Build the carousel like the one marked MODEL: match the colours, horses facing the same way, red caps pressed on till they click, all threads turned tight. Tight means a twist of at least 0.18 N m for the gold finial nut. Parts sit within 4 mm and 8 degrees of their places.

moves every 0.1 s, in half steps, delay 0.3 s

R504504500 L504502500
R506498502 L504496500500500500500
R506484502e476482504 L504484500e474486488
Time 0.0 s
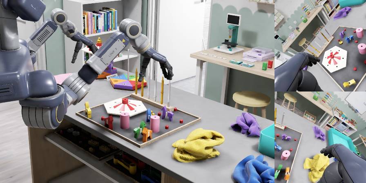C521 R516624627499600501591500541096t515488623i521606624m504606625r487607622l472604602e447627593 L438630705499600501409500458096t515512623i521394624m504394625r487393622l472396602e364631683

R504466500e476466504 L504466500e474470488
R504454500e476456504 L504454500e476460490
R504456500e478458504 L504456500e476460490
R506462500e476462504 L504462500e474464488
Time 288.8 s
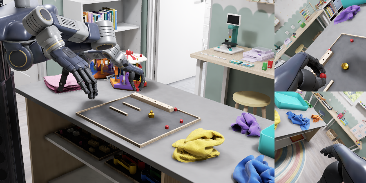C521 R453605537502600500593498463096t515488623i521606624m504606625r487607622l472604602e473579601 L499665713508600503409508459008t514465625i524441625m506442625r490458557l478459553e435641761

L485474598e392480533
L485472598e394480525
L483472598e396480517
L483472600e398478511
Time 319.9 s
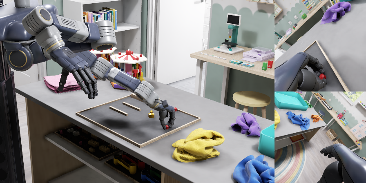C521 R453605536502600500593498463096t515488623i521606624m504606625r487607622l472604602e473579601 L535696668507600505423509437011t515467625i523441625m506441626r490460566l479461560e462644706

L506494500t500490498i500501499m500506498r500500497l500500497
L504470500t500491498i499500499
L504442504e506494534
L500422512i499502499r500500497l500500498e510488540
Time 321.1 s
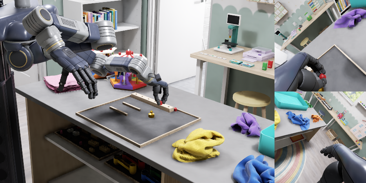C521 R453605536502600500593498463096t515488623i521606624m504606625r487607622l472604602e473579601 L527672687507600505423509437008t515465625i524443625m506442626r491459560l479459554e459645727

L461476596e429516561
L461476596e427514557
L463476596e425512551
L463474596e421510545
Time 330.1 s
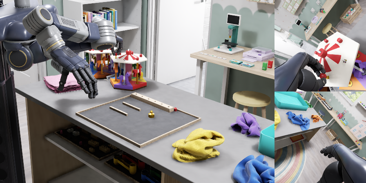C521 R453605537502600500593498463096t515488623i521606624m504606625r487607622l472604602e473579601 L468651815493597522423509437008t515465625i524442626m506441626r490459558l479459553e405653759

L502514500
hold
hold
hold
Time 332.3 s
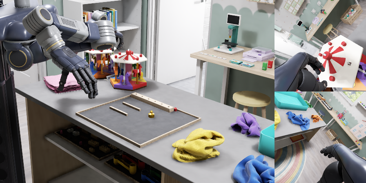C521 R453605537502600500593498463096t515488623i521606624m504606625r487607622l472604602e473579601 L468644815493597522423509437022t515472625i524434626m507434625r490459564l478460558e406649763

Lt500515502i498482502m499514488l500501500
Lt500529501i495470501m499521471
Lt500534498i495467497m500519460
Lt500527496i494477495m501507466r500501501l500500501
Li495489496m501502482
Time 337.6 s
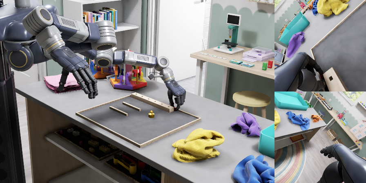C521 R453605537502600500593498463096t515488623i521606624m504606625r487607622l472604602e473579601 L549696722505600500434503575005t515467625i516439626m506457574r490460566l478461559e462635735

Lt500491498
Lm500500497r500500497
L512514508t501492498m500500497r500500497l501500498
L514512506m500500497l500500498
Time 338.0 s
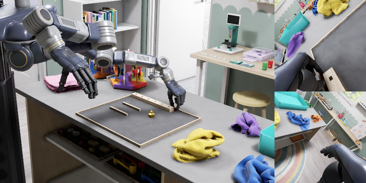C521 R453605537502600500593498463096t515488623i521606624m504606625r487607622l472604602e473579601 L549696722505600500434503575003t515467624i516440626m506456572r490460564l479461558e462635735

hold
Lm500500497r500500497l500499498
hold
hold
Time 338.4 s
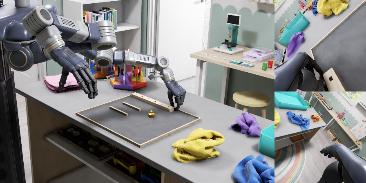C521 R453605537502600500593498463096t515488623i521606624m504606625r487607622l472604602e473579601 L550696721505600500434503575003t515466625i516440626m506456569r490460561l479461555e463635734

L512506508m500500497r500499499l500499499
L512498508
L512494508
L512490504i501508498r499499499l500499499
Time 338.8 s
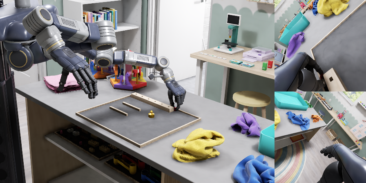C521 R453605537502600500593498463096t515488623i521606624m504606625r487607622l472604602e473579601 L550696721505600500434503575003t515466625i516440626m506456567r490460559l479460553e463635734

L514486504
L514484504500502500500
L514484502
L512486502e470516536
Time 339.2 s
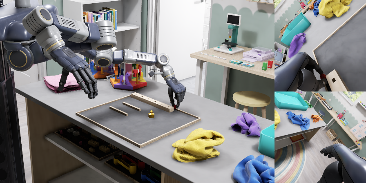C521 R453605537502600500593498463096t515488623i521606624m504606625r487607622l472604602e473579601 L550692721504600500434503575003t515466625i516440626m506456564r490459558l478459552e462635736

L512492502
hold
hold
hold
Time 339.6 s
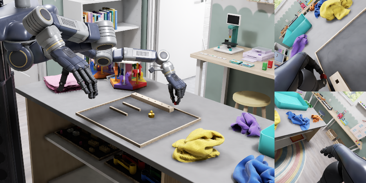C521 R453605537502600500593498463096t515488623i521606624m504606625r487607622l472604602e473579601 L550687721505600500434503575003t515466625i515440626m506456564r490458557l478458552e462634738

hold
hold
L512508506
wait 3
L512482502
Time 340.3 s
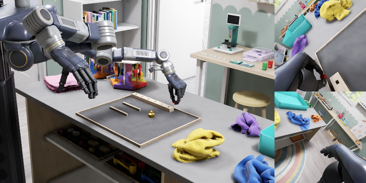C521 R453605537502600500593498463096t515488623i521606624m504606625r487607622l472604602e473579601 L550687721505600500434503575003t515466625i515440626m506456564r490458557l478458552e462634738

L510456504
L506434508500500500500
L498424516500496500500
L478432538500490500500
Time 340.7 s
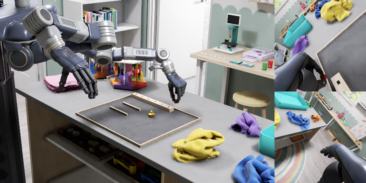C521 R453605537502600500593498463096t515488623i521606624m504606625r487607622l472604602e473579601 L550683721505600500434503575003t515466625i515440626m506456564r490458557l478458552e461634738

L457448560498486502500
L445462573498482502500e419534567
L443468575500480500500e415532561
L441474575500480502500e417530551
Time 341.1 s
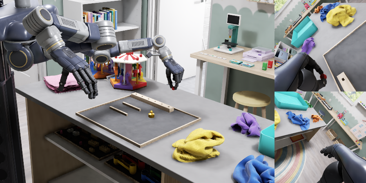C521 R453605536502600500593498463096t515488623i521606624m504606625r487607622l472604602e473579601 L545667727505600501430503572003t515466625i515440626m506456564r490458557l478458552e458633745

L441472575500480502500
L443472575500480500500
L443472575500482500500
L443472577500482502500
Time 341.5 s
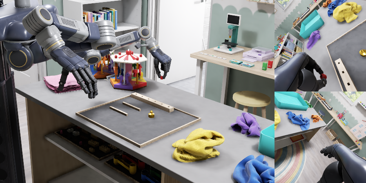C521 R453605537502600500593498463096t515488623i521606624m504606625r487607622l472604602e473579601 L530659744505600501420503560003t515466625i515440626m506456564r490458557l478458552e444638756

L443472577500480502500
L441472577500480502500
L441472577500480500500e432502527
L441472575500480500500
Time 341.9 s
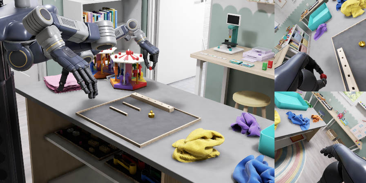C521 R453605537502600500593498463096t515488623i521606624m504606625r487607622l472604602e473579601 L516652761505600502412504547003t515466625i515440626m506456564r490458557l478458552e433641762

L441472575500480502500
L441472577500480502500
L441472577500480500500
L445478573500480500500
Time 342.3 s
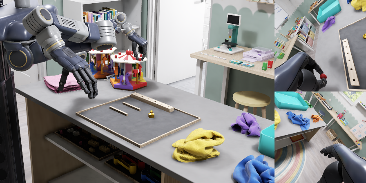C521 R453605537502600500593498463096t515488623i521606624m504606625r487607622l472604602e473580601 L502646778505600503405504532003t515466625i515440626m506456564r490458557l478458552e423640767

L449484565500482502500
L459490554500486502500
L472498540500490500500e454498507
L488502520500494500500
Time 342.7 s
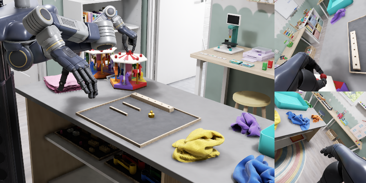C521 R453605537502600500593498463096t515488623i521606624m504606625r487607622l472604602e473579601 L488640795504600503401504517003t515466625i515440626m506456564r490458557l478458552e415638770

L500502506
L504502500
hold
L504506498
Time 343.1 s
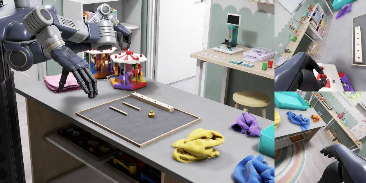C521 R453605537502600500593498463096t515488623i521606624m504606625r487607622l472604602e473580601 L482639802504600503401503510003t515466625i515440626m506456564r490458557l478458552e411637772

L502520500
L502534500
L502540500
L502540500
L502544500
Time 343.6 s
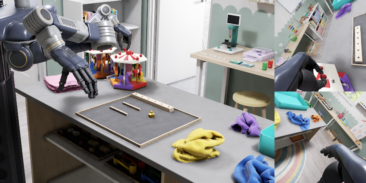C521 R453605537502600500593498463096t515488623i521606624m504606625r487607622l472604602e473580601 L482640802504600504401503510003t515466625i515440626m506456564r490458557l478458552e411637771

L504542500
L504532500
L504520500
hold
